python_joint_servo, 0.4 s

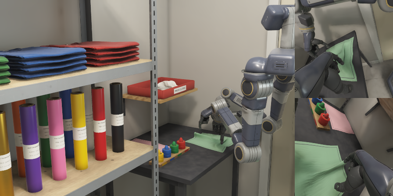R joints 17 20 -10 93 25 -81 -45, 523 -201 830, 8 -9 -99, 77 64 0, 46, tips 15 5 125, 15 88 125, 6 44 74, -10 40 66, -21 39 59. L joints -24 10 -10 105 20 -82 -29, 359 -63 829, 0 0 -100, -39 92 0, 45, tips 15 -6 125, 15 -88 125, 6 -44 74, -10 -40 66, -22 -39 60. Torso joints 573. Base. Camera -461 1659 1490, 59 -77 -22, -80 -61 -2
right.servo_j([0.301, 0.344, -0.182, 1.626, 0.443, -1.415, -0.792])
right.gripper.move(0.046)
right.move_thumb(0.015, 0.005, 0.125)
right.move_index(0.015, 0.088, 0.125)
right.move_middle(0.006, 0.044, 0.074)
right.move_ring(-0.010, 0.040, 0.066)
right.move_little(-0.021, 0.039, 0.059)
left.servo_j([-0.423, 0.169, -0.180, 1.833, 0.356, -1.433, -0.505])
left.gripper.move(0.045)
left.move_thumb(0.015, -0.006, 0.125)
left.move_index(0.015, -0.088, 0.125)
left.move_middle(0.006, -0.044, 0.074)
left.move_ring(-0.010, -0.040, 0.066)
left.move_little(-0.022, -0.039, 0.060)
torso.move(0.573)
base.move(0.000, 0.000, 0.000)

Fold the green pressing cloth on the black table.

right.servo_j([0.326, 0.412, -0.198, 1.520, 0.580, -1.429, -1.071])
right.move_middle(0.006, 0.043, 0.074)
right.move_ring(-0.010, 0.040, 0.067)
right.move_little(-0.020, 0.039, 0.059)
left.servo_j([-0.405, 0.230, -0.181, 1.766, 0.454, -1.484, -0.654])
left.move_middle(0.006, -0.043, 0.075)
left.move_little(-0.021, -0.039, 0.060)
